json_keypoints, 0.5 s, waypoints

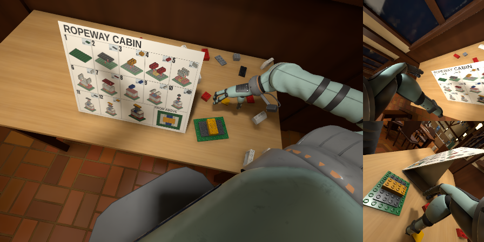R 313 -385 781, 0 1 -100, 67 74 1, 78, tips 12 -6 104, 18 85 106, 3 84 105. L 467 3 1179, 0 0 -100, -100 0 0, 81, tips 13 10 103, 18 -89 104, 3 -90 105. Base. Head -30 55. Camera 154 -38 1279, 32 -29 -90, -49 -87 10
{"right": {"points": [312.9, -386.3, 901.4, 280.0, -421.0, 780.9, 346.2, -348.6, 781.9], "thumb": [12.1, -6.2, 104.4], "index": [18.1, 85.0, 105.5], "middle": [3.0, 83.9, 105.2]}, "left": {"points": [467.1, 2.4, 1299.2, 417.0, 2.6, 1179.2, 517.6, 2.7, 1179.3], "thumb": [12.7, 10.3, 103.3], "index": [17.8, -89.0, 104.3], "middle": [3.4, -89.5, 105.2]}, "base": [0.0, 0.0, 0.000], "head": [-0.524, 0.960]}

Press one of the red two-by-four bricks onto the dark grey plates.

{"right": {"points": [362.8, -448.2, 910.9, 319.5, -470.7, 790.9, 406.3, -426.2, 790.9], "thumb": [12.2, -6.1, 104.4], "index": [18.0, 84.5, 105.5], "middle": [3.0, 84.2, 105.2]}, "left": {"points": [467.6, 2.6, 1299.0, 417.4, 2.8, 1179.0, 518.0, 2.9, 1179.0]}, "base": [0.1, 0.0, 0.000], "head": [-0.522, 0.959]}
